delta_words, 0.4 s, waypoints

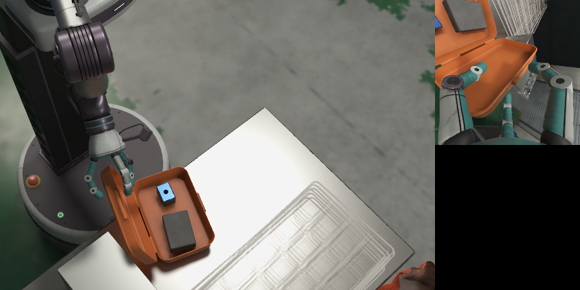R -145 1242 557, 28 59 -76, -48 -60 -64, 70, tips 0 -41 123, 36 21 123, -36 21 123. Camera 1417, 4 88 47, 100 -5 0

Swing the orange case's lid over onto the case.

R right 63 down 1 away 55 tipnear 10 ccw 21 tipleft 9 open 1t500498500i501501500m499501500
